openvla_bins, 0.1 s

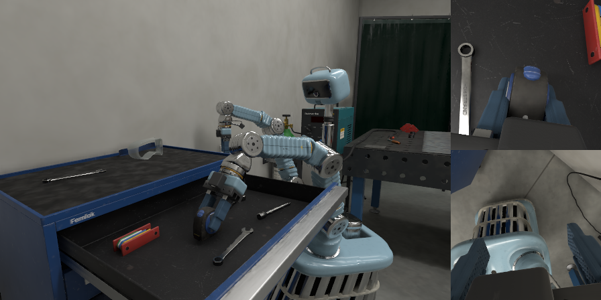R 1 7 1408, 2 98 19, -15 -19 97, 94. L -44 174 651, -44 83 -34, -74 -12 66, 36. Camera 1190, -2 -98 -19

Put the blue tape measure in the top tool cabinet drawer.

128 128 128 128 128 128 255 128 129 128 128 128 128 0
